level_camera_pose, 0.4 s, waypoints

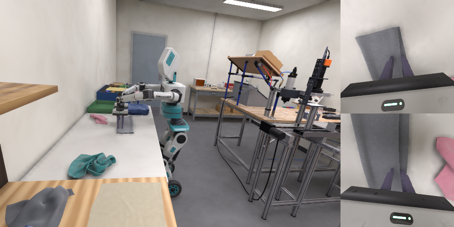R -454 612 1688, 0 100 0, -100 0 -6, 26. L -402 613 1462, 0 100 0, -99 0 -16, 26. Base. Camera 1455, 3 29 96, 100 -9 0
R386653672500600500400500494026 L400653616500600500401500484026 B500500500

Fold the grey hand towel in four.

R386654672 L400654616500600500401500484025
